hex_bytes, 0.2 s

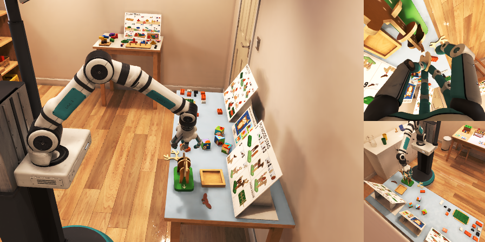R 59 863 1197, 0 92 38, -6 -38 92, 8, tips 0 -6 145, 48 -16 147, 8 12 150, -8 13 149, -48 -16 147. Base. Camera 1048, 3 52 85, 100 -5 0

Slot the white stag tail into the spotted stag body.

8207D58687D280A819FFF800800800800800800800800800800800800800800800800800800
